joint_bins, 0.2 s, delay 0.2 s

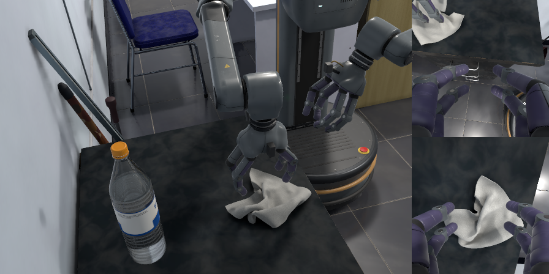R joints -66 138 35 49 -52 80 78, 728 -465 62, -8 -1 -100, -9 100 0, 95, tips 22 -57 176, 22 57 176, -22 57 176, -22 -57 176. L joints 80 17 -83 83 -87 60 -113, 571 -247 80, 5 -58 -81, -100 -9 0, 44, tips 22 32 176, 22 -31 176, -22 -31 176, -22 31 176. Torso joints 429. Camera 1479 -692 817, -78 11 -62, 21 97 -10

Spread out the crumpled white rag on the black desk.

125 128 127 128 129 124 128 162 128 128 128 128 128 128 128 128 128 128 128 128 128 128 128 128 128 128 128 75 128 128 128 128 128 128 128 128 128 128 128 128 128
